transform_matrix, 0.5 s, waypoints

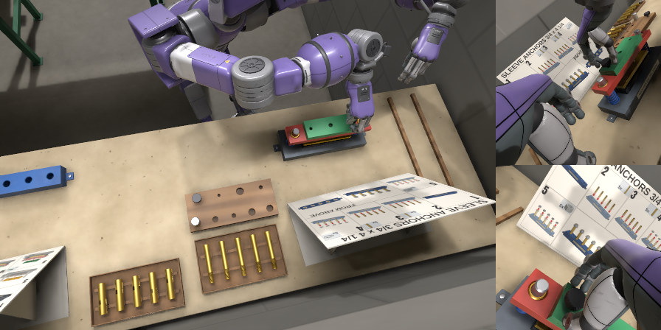R 518 171 141, 0 0 -100, 94 -35 0, 37, tips 15 21 124, 24 73 125, 7 72 125, -10 42 59. L 491 391 172, 12 -17 -98, -56 80 -21, 46, tips 15 -16 124, 23 -78 125, 7 -77 126, -10 -40 66. Base. Camera 657 -340 920, -23 21 -95, 56 82 4
right matrix: 0.348 0.938 -0.001 0.518 0.938 -0.348 -0.003 0.171 -0.003 0.000 -1.000 0.141; gripper: 0.037; thumb: 0.015 0.021 0.124; index: 0.024 0.073 0.125; middle: 0.007 0.072 0.125; ring: -0.010 0.042 0.059
left matrix: -0.819 -0.560 0.122 0.491 -0.573 0.802 -0.169 0.391 -0.003 -0.209 -0.978 0.172; gripper: 0.046; thumb: 0.015 -0.016 0.124; index: 0.023 -0.078 0.125; middle: 0.007 -0.077 0.126; ring: -0.010 -0.040 0.066
base: 0.000 0.000 0.000

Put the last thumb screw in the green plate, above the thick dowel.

right matrix: 0.348 0.938 -0.001 0.517 0.938 -0.348 -0.003 0.169 -0.003 0.000 -1.000 0.155; gripper: 0.043; thumb: 0.015 0.018 0.124; index: 0.024 0.075 0.125; middle: 0.007 0.075 0.125; ring: -0.010 0.040 0.066
left matrix: -0.820 -0.560 0.122 0.491 -0.573 0.802 -0.169 0.391 -0.003 -0.209 -0.978 0.172; thumb: 0.015 -0.017 0.124; index: 0.023 -0.077 0.125; middle: 0.007 -0.077 0.125
